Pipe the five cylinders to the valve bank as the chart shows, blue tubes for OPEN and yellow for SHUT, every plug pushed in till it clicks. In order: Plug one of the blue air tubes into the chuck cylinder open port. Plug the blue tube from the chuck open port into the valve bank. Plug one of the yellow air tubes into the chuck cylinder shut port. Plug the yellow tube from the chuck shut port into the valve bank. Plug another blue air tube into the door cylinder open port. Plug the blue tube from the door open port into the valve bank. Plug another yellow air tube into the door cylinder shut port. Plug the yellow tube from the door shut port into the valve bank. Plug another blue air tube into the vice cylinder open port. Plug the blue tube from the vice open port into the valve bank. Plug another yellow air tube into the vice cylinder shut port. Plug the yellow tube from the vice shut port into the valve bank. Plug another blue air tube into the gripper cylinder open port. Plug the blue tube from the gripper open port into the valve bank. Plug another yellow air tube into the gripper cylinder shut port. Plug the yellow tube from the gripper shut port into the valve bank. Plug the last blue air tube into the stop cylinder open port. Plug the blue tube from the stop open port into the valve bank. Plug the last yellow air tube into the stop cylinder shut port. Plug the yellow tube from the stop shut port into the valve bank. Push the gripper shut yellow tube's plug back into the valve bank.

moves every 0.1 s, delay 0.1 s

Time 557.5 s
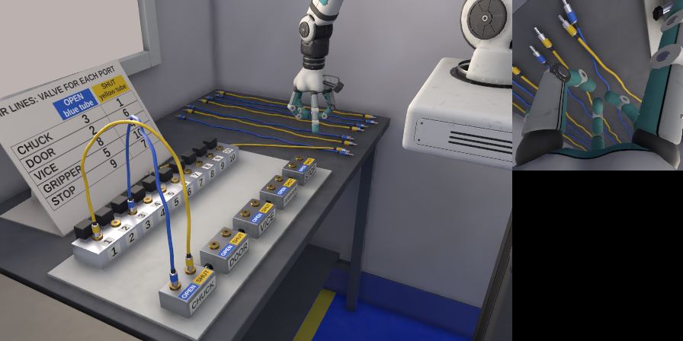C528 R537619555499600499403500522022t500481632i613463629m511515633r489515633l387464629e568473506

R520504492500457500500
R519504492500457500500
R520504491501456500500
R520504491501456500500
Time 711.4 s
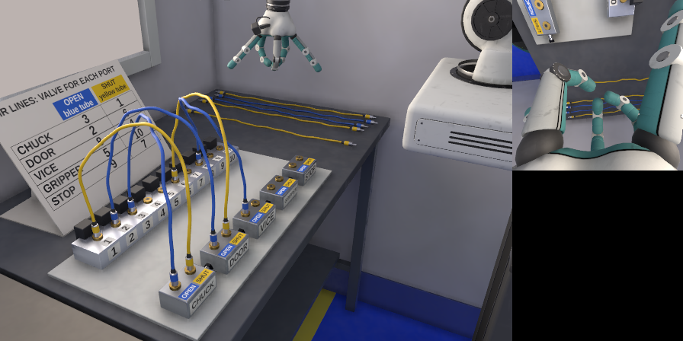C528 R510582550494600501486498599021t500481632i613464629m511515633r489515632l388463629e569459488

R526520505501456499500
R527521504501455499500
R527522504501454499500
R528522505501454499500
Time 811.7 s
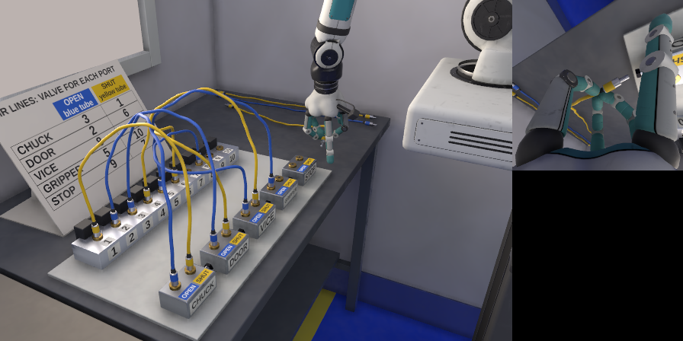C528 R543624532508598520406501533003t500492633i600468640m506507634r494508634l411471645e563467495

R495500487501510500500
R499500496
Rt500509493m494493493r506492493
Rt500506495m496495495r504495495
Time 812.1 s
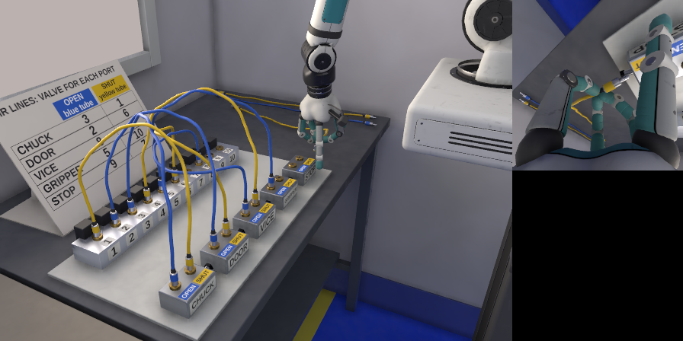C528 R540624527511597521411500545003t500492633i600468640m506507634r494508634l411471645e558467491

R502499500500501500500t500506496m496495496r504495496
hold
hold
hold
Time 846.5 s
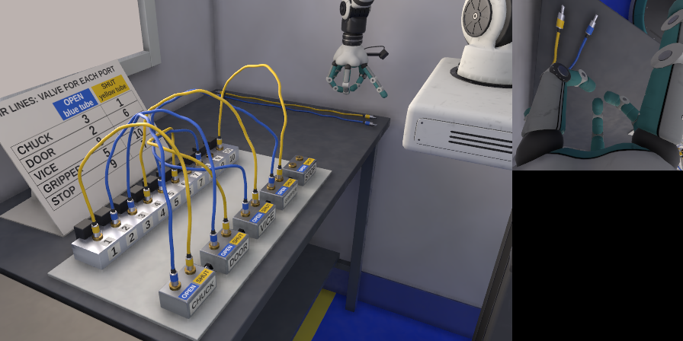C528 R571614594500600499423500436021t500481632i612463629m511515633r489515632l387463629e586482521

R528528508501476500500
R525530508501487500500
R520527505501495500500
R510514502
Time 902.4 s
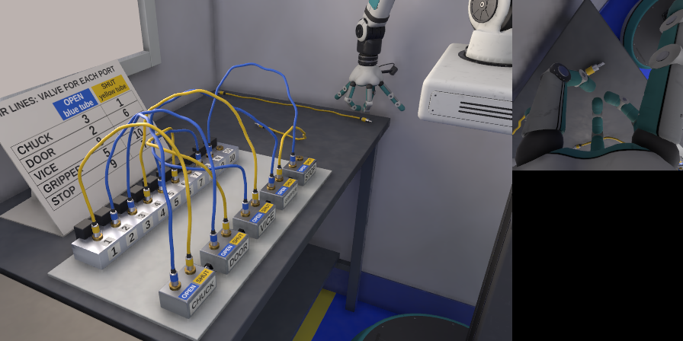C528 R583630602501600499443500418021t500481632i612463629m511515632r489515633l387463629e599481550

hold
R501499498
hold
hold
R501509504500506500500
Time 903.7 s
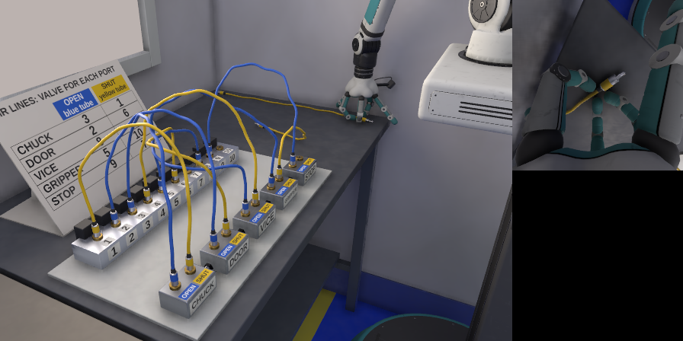C528 R583642608500600500428500431021t500481632i612463629m511515632r489515633l387463629e597492557

hold
hold
Rt500503501m499498501r502498501
Rt500504501m498496501r503496501
Rt500504500
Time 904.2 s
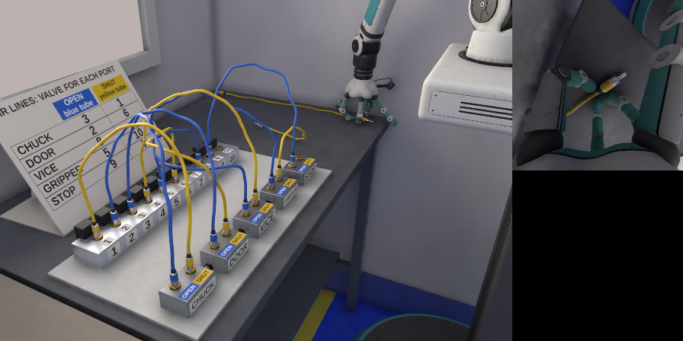C528 R583643608500600500428500431017t500483632i612463629m510514632r490513632l387463629e597493557

Rt500505500m497496500r503496500
Rt500505500m497496500r503496500
Rt500505500m497496500r503496500
Rt500505500m497496500r503496500
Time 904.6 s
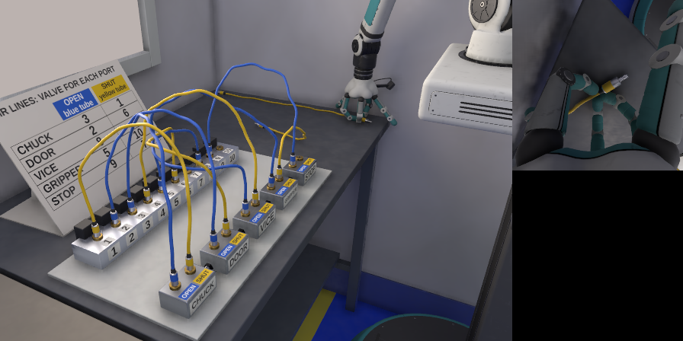C528 R583643608500600500428500431007t500489633i612463629m507509633r493509633l387463629e597493557

Rt500503500m496496500r504495500
Rt500500499m496495500r501500499
Rt500503498m498498498r502498498
Rt500508495i498501502m496496495r504495495l502501502
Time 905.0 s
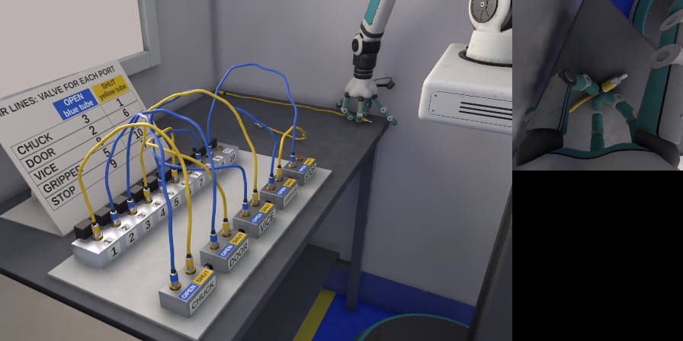C528 R583642608500600500428500431004t500489634i612463629m506506634r494508634l387463629e597492557

Rt500511492i495502504m495494493r506492493l505502505
R501498498t500511491i493503506m494492492r507491492l507502506
R501491498t500511492i494502505l507502506
R501481499t500509493i494502505m495493494r506492494l506502505
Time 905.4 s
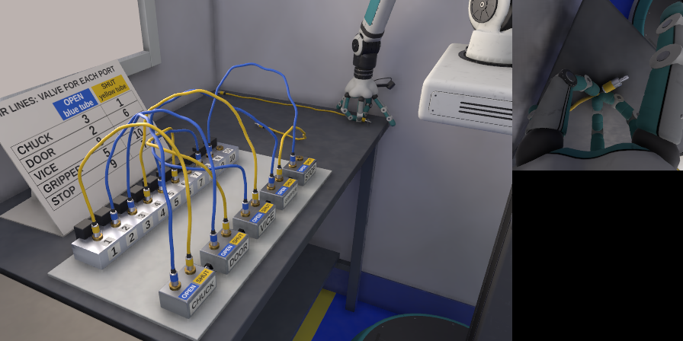C528 R583642608500600500428500431003t500491633i607465634m506507633r494508633l393465634e597492557

R501472499t500506496i494502505m496496496r504495496l506502505
R499468495500501500500i494502504
R496468490500504501500i495502503m497496496r504495496
R490473481501508501500t500506496l502501501
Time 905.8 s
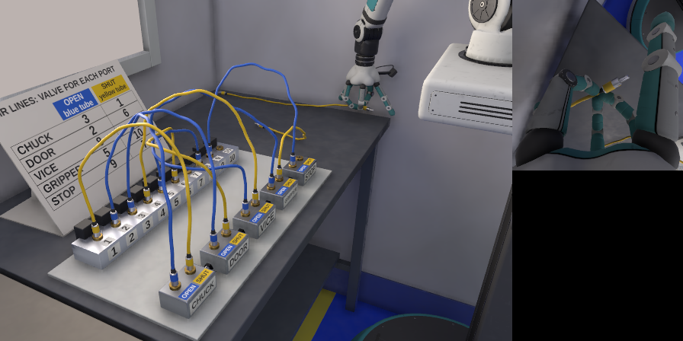C528 R582630607500600500427500432003t500491633i600467640m506507633r494508634l399467639e598484553

R484482469502513501500i496502503
R479490458502518502500i495502503l502501501
R476496450503521502500t500507495m496495496r505494495l504501502
R476499450504521502500t500508494i499500501m495494495r505493494l505501503
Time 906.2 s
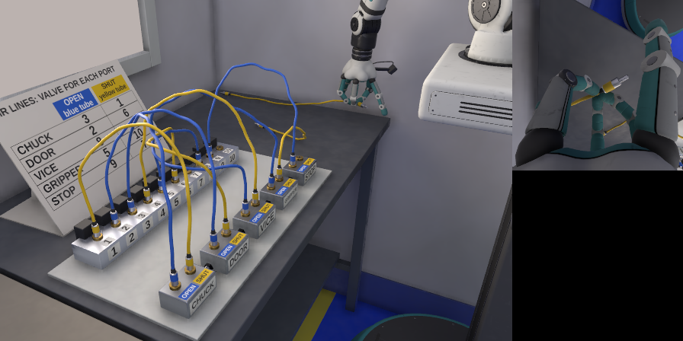C528 R575623592498600504413500450003t500491633i595470643m506508633r494508634l401468640e596473544

R478500454503520502500t500509493i499500500m495493494r506492493l505501503
R480500458502518502500t500510492i500500499m494492493r507491492l504501502
R483500465502515501500i502499499
R486500471502513501500i498500501
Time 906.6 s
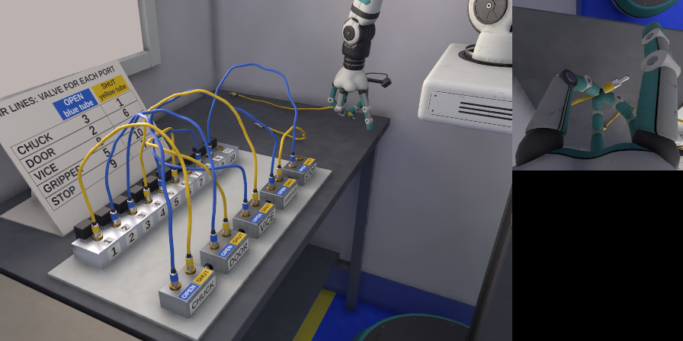C528 R565624573498600510403500477003t500491633i593470644m506507633r494508634l407470644e588468534

R487500473502512501500i498501501l502501501
R488499473502512500500i500500499r506492493l503501501
R488499474502512500500t500506496i499500500m497496496r504495496
R488500474502511501500t500506495i498501501r504494495l502501501
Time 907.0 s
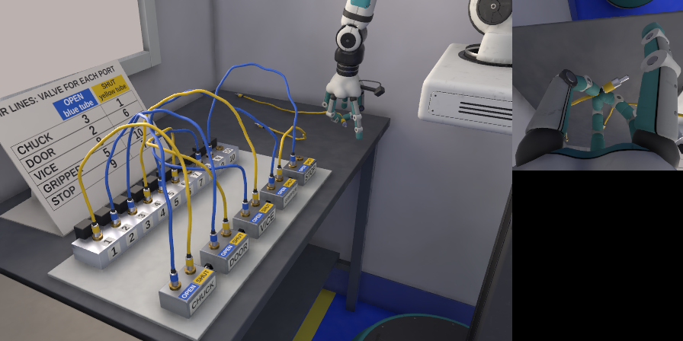C528 R559623561500599513400500495003t500491633i593470643m506507633r494508634l410471645e582466527

R488501475502511501500t500507494i496501502m496495495r505494494
R488500475502511500500t500506496m497496497r504495496
R486500470502514500500t500507495m496495496r504494495
R482500463502517500500t500507494m496494495r505493494
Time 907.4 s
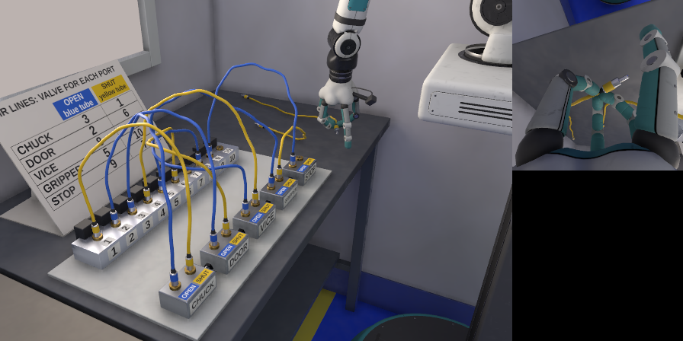C528 R553624550502599517401500512003t500491634i590471645m506508633r494508634l411471645e576465520

R479500457503519499500t500507495m496495496r504494495
R477501453503521499500t500508494m496494495r505493494
R477501455503520499500t500508493m495494494
R487500472502512499500t500509492m495493493r506492492
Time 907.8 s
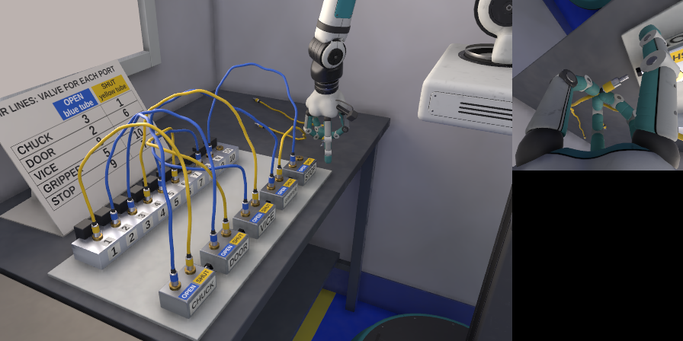C528 R543624530509598520409500541003t500491634i589471645m506507633r494508634l411471645e566465507

R498500491500504500500t500510492m494492493r506491492
Rt500510492m494492493
Rt500508494m495494495r505493494
Rt500505496i499501500m497496497r504495496
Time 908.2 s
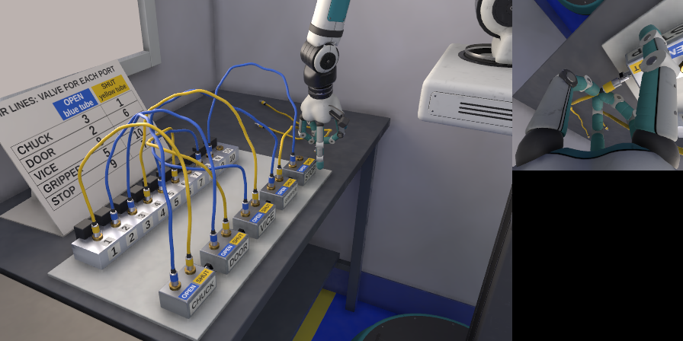C528 R541624526511597521412500547003t500491633i589471645m506507633r494508633l411471645e563466502

hold
hold
hold
hold
R502499502
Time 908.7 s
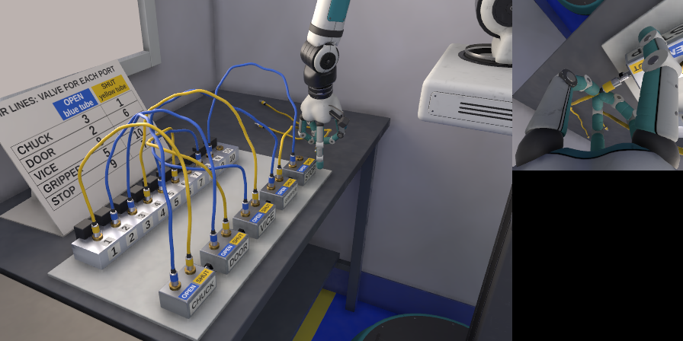C528 R541624526511597520412500547003t500491634i588472645m506507633r494508634l411471645e563466502

hold
hold
R501501500
R501509501501501500500i501499500r503495496l499500499
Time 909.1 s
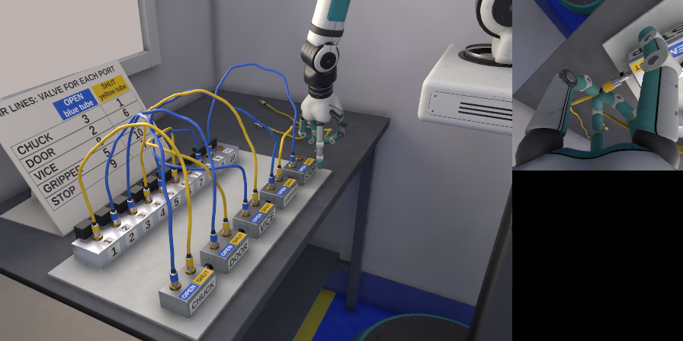C528 R541624526511597520412500547003t500491634i588472645m506507633r494508634l411471645e563466502

R500517501t500505496i502499499m497497497r503496496l498499499
R500516501501501499500i503499498l497499498
R501510500t500505497i504499498r503496497l496498498
R499504496t500504497i505498498l496498498
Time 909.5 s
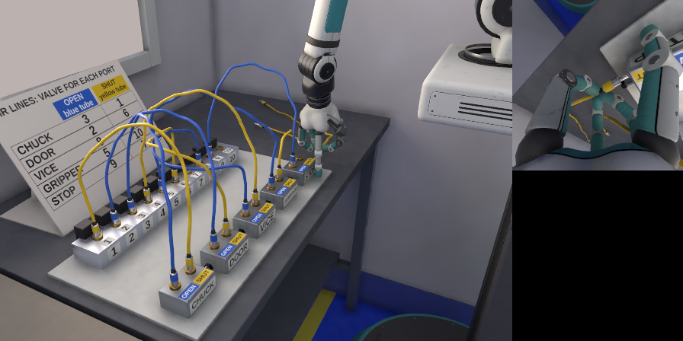C528 R541631526512597522412501548003t500491634i590471644m506507633r494508634l409471644e558471504

R498500493500500501500i505498498m498497497l496499498
R498497495499500501500i503499498l496499498
R498495497498500501500t500505496m498496497
R498493498497500502500i499500500r504495496l500501500
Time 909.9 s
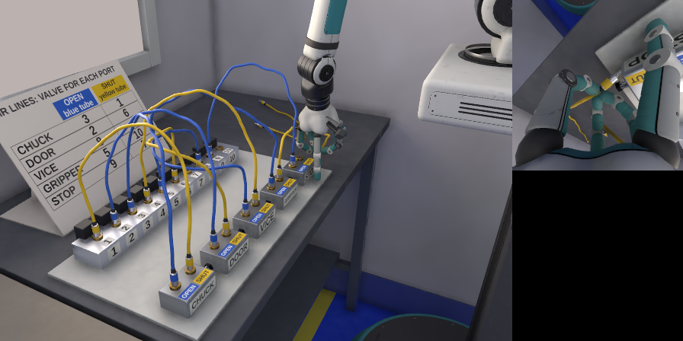C528 R540631524512597521412500548004t500490634i596469642m505508633r494508634l404469642e557472502

R497491498496500503500t500506495i497501502m497496496l503501502
R496489497495500503500t500507495i496501503l505501502
R496489496495500503500t500507494i496502502m496496496r504495495l505501502
R495489494494500503500i496501502
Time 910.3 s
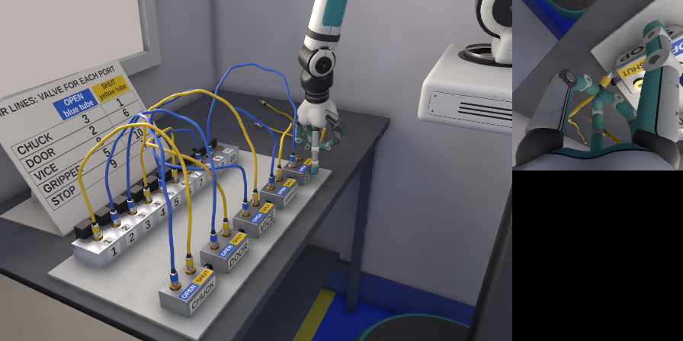C528 R538627523508599515412500548003t500490634i593470643m506507633r494508633l408470644e560468503

R495491493494500503500l502501501
R495492492494500503500
R495494490494500503500t500507494m496497497
R495496489494500504500i499501500
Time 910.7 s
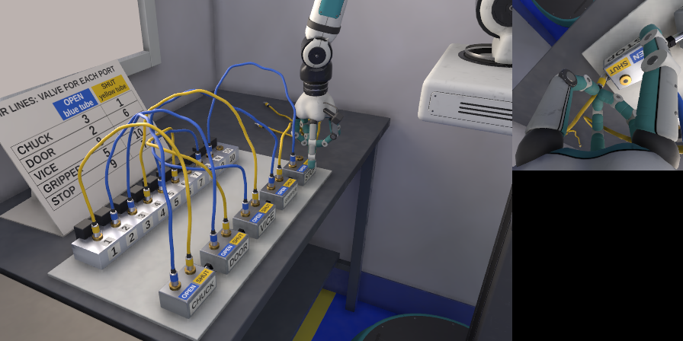C528 R535623519504600506412500548002t500490634i590470645m505505632r494508633l410471645e564465503

R495497490494500504500r504494496
R497498494
hold
hold
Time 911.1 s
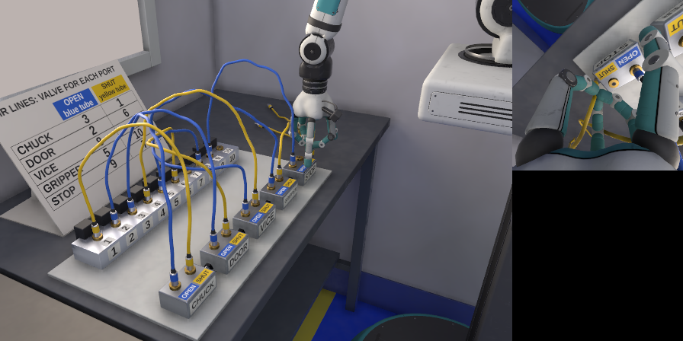C528 R533623516500600500412500548001t500490634i589471645m505503631r494508633l411471645e565464502

hold
Rt500509493i502499499m496498497r505493495l499500500
R502498501t500514488i504499499m494494493r508489491l497499499
R504490504500499500500t500517484i503499499m492491490r510486487l498499499
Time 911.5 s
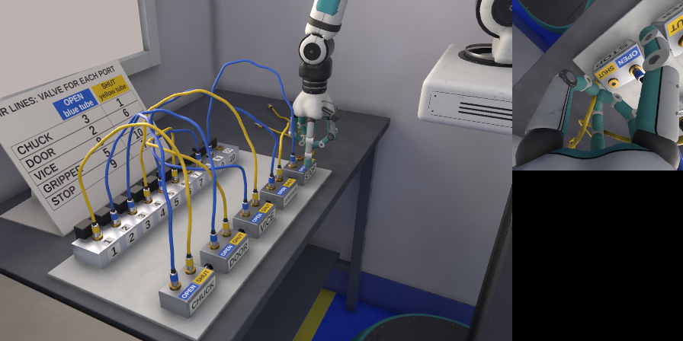C528 R533623516500600500412500548001t500491634i590471645m505503631r494508633l410471645e565464502

R505480506500498500500t500517484i499500500l501500500
R505469506500496501500
R506461505500493500500i498500501
R505451503500489500500
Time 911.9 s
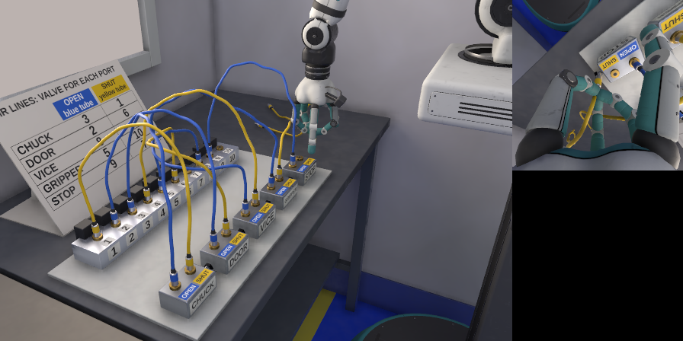C528 R534612518499600500410500544000t500491634i590471644m505503631r494508632l410471644e572458501

R504444502500485500500i499500501
R504441501500484500500l501500501
R505440503500484499500
R507440507500484499500
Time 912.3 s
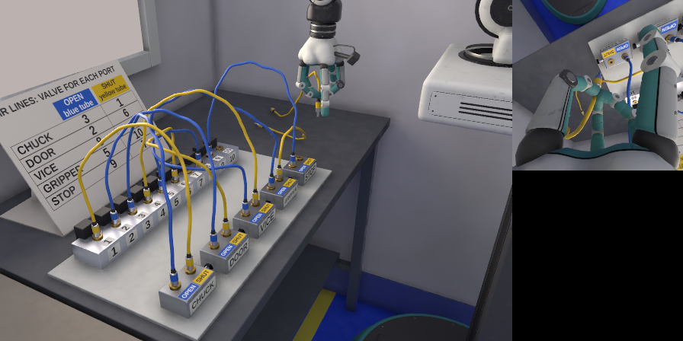C528 R536588518499600500403499523000t500491634i589471645m505503631r494508632l410471645e592447493

R508441512499485499500
R510444516499486499500
R511449519500487500500
R509466518502489499500
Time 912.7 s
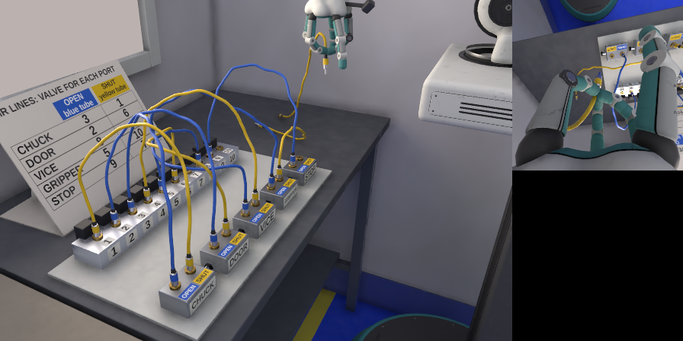C528 R539562524499600499400499500000t500491634i589471645m505503631r494508632l411471645e611442484

R507488514503492498500
R503516509504496498500
R501538505506500498500
R499552501507502497500
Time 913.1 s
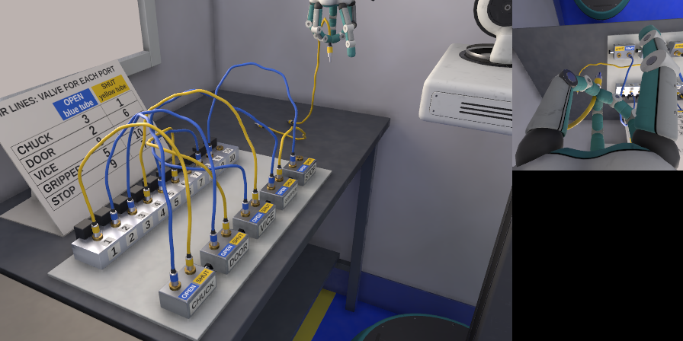C528 R542562529501600504400502491000t500491634i589471645m505503631r494507632l411471645e614442483

R498558499507503497500
R498560499507503498500
R497559497506504499500
R492551491506506499500
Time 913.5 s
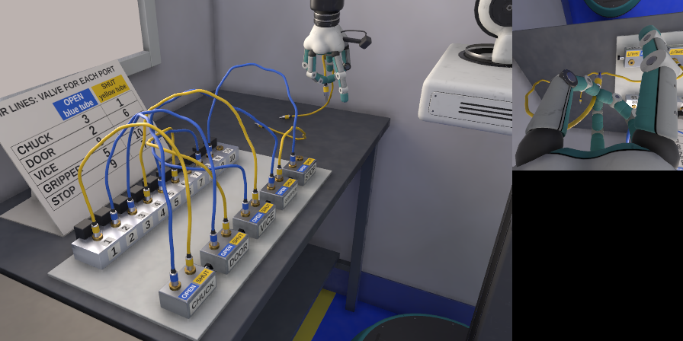C528 R541588529506599514400507495000t500491634i589471645m505503631r494507632l411471645e597445491

R485541484505508499500
R477529474503510499500
R472519469501512500500
R474514471500511500500
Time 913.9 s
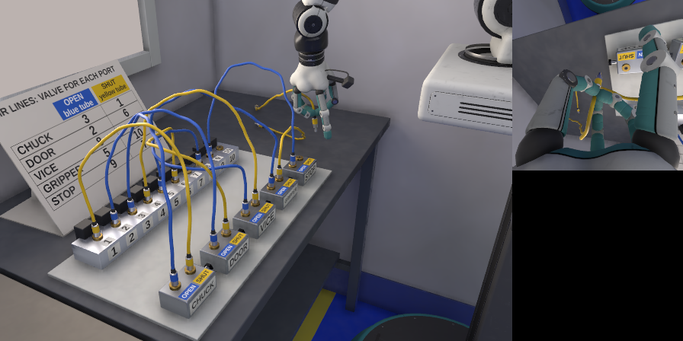C528 R532605520511598519401509509000t500491634i589471645m505503630r494508632l411471645e576454494

R480514478500508500500
R489517488500504501500
R497517496500502501500
R501511499
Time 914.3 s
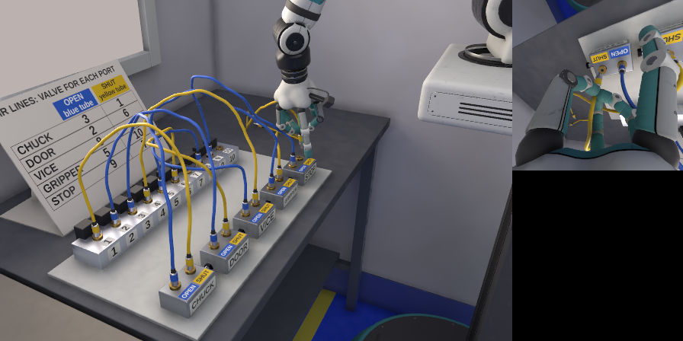C528 R524612512513598518402509520000t500491634i589471645m505503630r494508632l411471645e566461491

R502504500
R502501500
hold
hold
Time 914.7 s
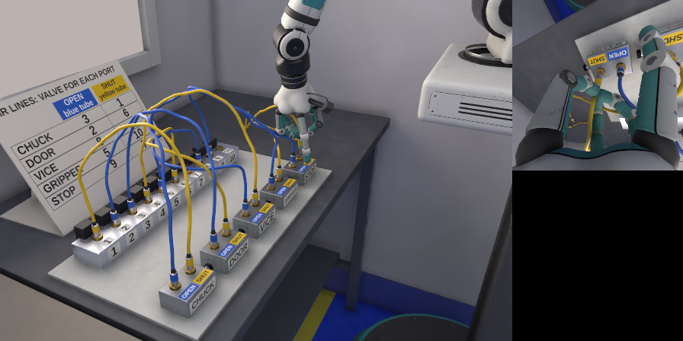C528 R524614512512598518403509521000t500491634i589471645m505503630r494508632l411471645e564462491

hold
hold
hold
hold
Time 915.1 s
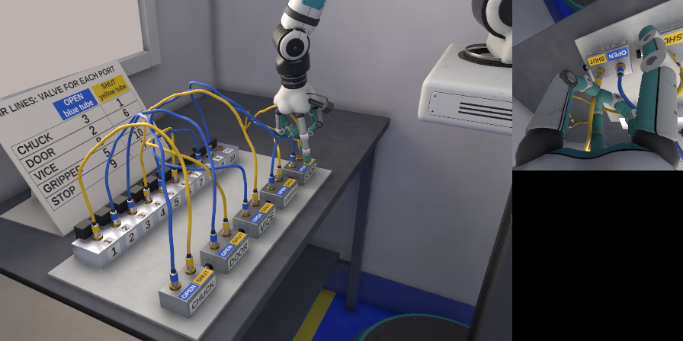C528 R524614512512598518403509521000t500491634i589471645m505503630r494508632l411471645e564462491

hold
hold
hold
hold
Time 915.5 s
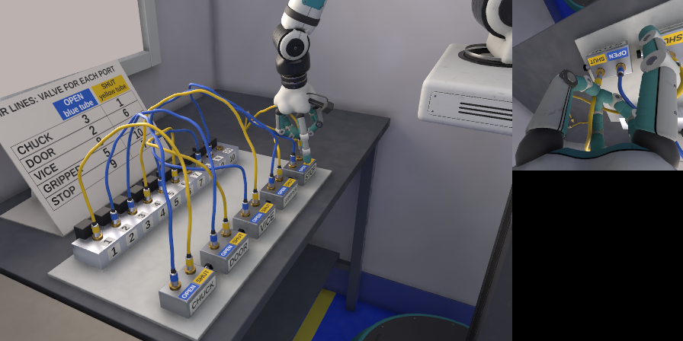C528 R524614512512598518402509520000t500491634i589471645m505503630r494508632l411471645e564462491

hold
R504503502501497507500
R507506503502495514500
R507505501502496511500
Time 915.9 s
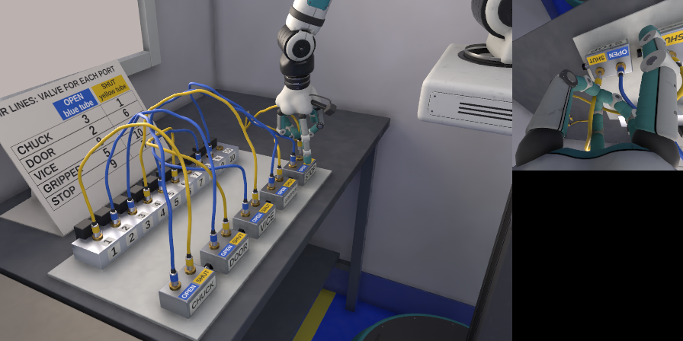C528 R525615512505598519402501518000t500491634i589471645m505503630r494508632l411471645e564462491

R503504501501497505500
R500505502
R500504503
R500504502
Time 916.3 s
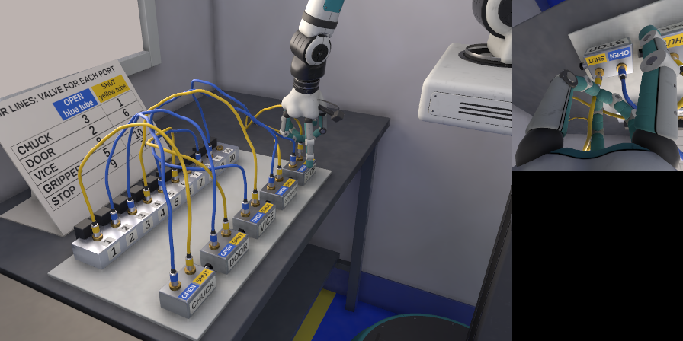C528 R525617513497598520401494514000t500491634i589471645m505503630r494508632l411471645e565461492

R502504501
R502505500
R503506500
hold
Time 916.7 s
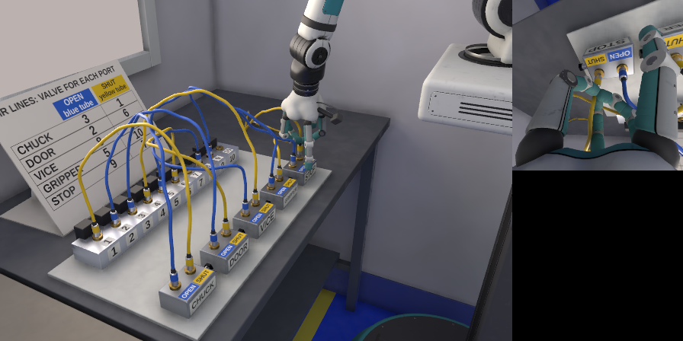C528 R525619513496598520401494515000t500491633i589471645m505503630r494508632l411471645e564462493

R502503500
hold
hold
hold
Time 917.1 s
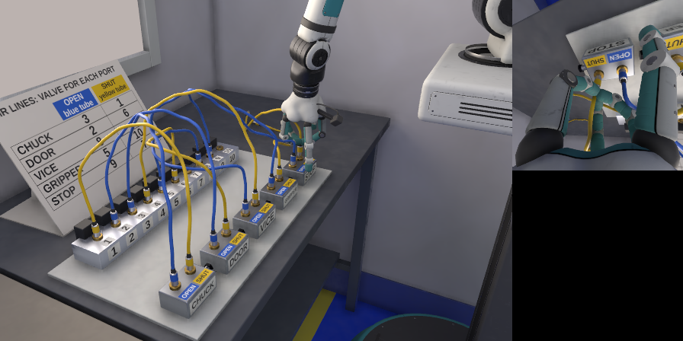C528 R525619513497598520401494515000t500491633i589471645m505503630r494508632l411471645e563463493

R502504501
R503507500
R503509500
R503510500
R503511501
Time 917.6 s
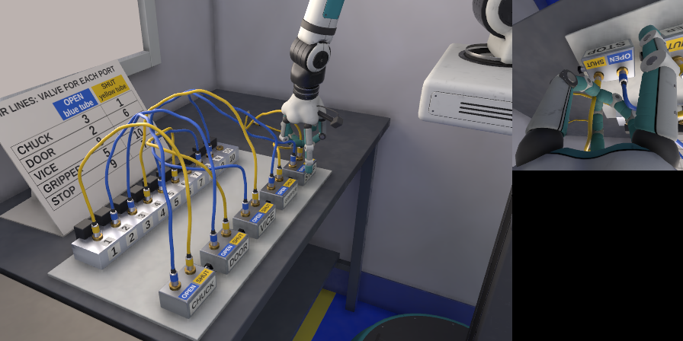C528 R525621513496598520401493515000t500491633i589471645m505503630r494508632l411471645e562464493

R503511501
R503508501
hold
hold
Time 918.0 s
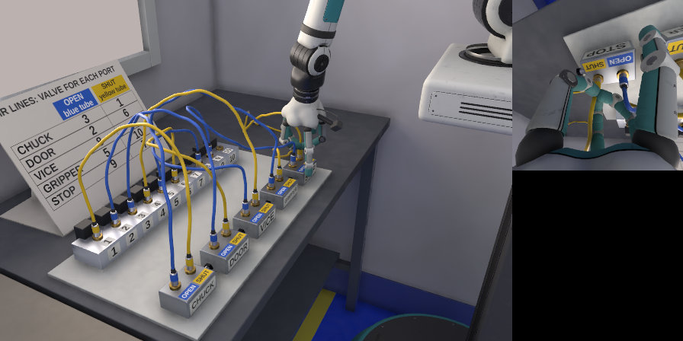C528 R525622513496598520401493515000t500492632i589471645m505503629r494508631l411471645e561465493

R502503501
R502500501
R502498501
R501497501
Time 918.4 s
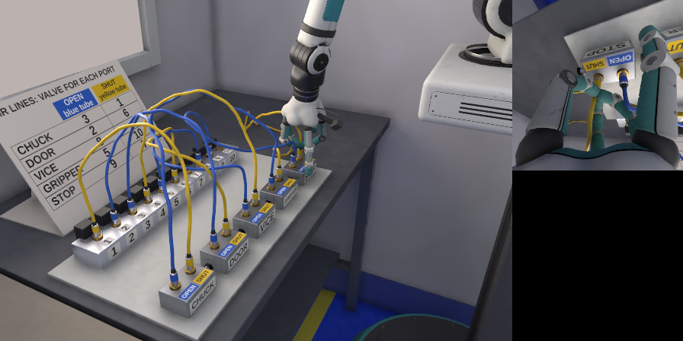C528 R525622513496598520401493515000t500492633i589471645m505503629r494508631l411471645e561465493

R501498501500500500500
R502498501
hold
hold
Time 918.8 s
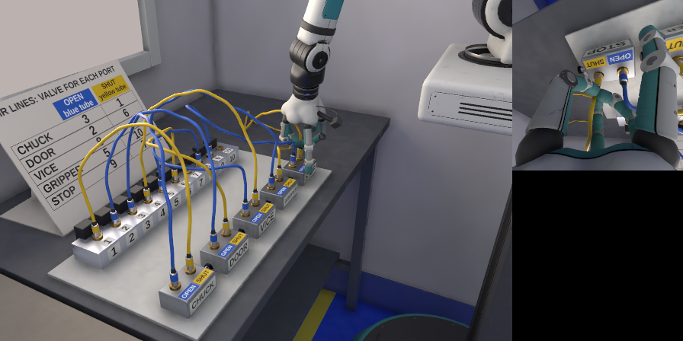C528 R525621513497598520401494515000t500492633i589471645m505502630r494508632l411471645e562464493

hold
hold
hold
hold
